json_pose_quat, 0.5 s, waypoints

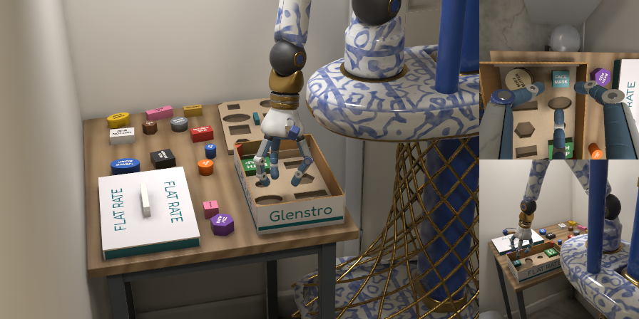R 359 292 97, 15 25 -96, 87 -49 1, 53, tips 0 -34 146, 30 18 146, -30 17 146. Base. Camera 656 1690 959, -13 -86 -50, -98 18 -5
{"arm": {"position": [0.359, 0.292, 0.097], "rotation": [0.071, -0.855, -0.498, -0.128], "gripper": 0.053, "thumb": [0.000, -0.034, 0.146], "index": [0.030, 0.018, 0.146], "middle": [-0.030, 0.017, 0.146]}, "base": [0.000, 0.000, 0.000]}

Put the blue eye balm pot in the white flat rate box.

{"arm": {"position": [0.386, 0.220, 0.106], "rotation": [0.057, -0.856, -0.503, -0.104], "gripper": 0.043, "thumb": [0.000, -0.029, 0.145], "index": [0.026, 0.015, 0.145], "middle": [-0.024, 0.014, 0.145]}}
